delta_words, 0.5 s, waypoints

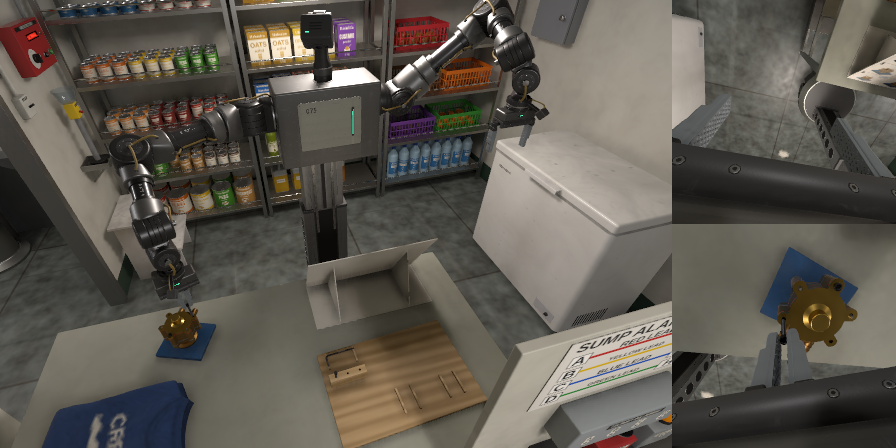R -483 847 684, 0 100 0, -83 0 -56, 9. L 527 541 1044, 0 100 0, -97 0 -26, 110. Base. Camera 1023, -2 63 78, 100 4 0

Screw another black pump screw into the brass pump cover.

R left 1 down 10 near 1 close 9 B500500500
